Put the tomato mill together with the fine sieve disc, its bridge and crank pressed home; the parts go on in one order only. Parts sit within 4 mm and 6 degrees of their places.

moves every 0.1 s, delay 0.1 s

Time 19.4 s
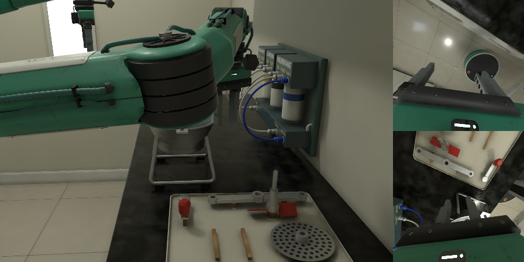C520 R521564441499600500413499450035e493519353 L407535567500600500536500407110e316499572

R529508468500528499500
R530512467500527500500
R531514468500525500500
R530518470500519500500
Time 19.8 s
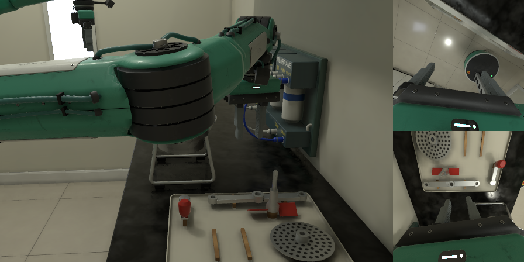C520 R534569428500600500401500487035e492522345 L407535567500600500536500407110e316499572

R527519473500510499500e499507492
R520517480
R512514488
R505508494
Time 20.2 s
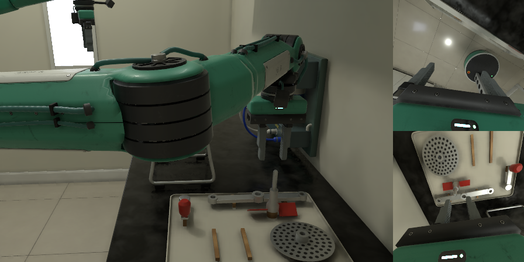C520 R543576420500600500400500496035e491525342 L407535567500600500536500407110e316499572

R501504497
hold
hold
R500505499
